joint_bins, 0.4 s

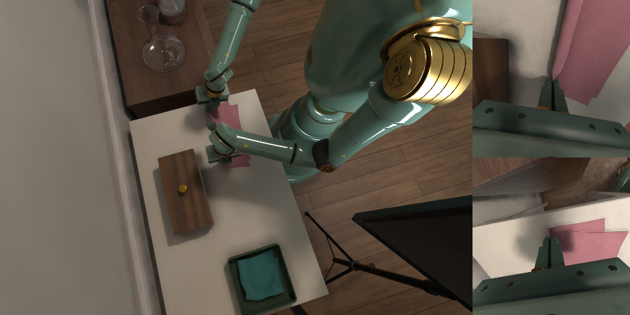R joints 65 -10 -116 48 -127 56 -49, 473 64 850, 24 8 -97, -92 -31 -26, 3. L joints 10 12 -9 90 47 -112 -27, 405 269 851, 7 3 -100, -95 -31 -8, 3. Torso joints 477. Base. Camera 351 517 1738, 1 -28 -96, -100 -4 0

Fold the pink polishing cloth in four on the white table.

124 124 128 116 129 124 123 6 132 129 126 118 125 135 124 9 128 128 128 128
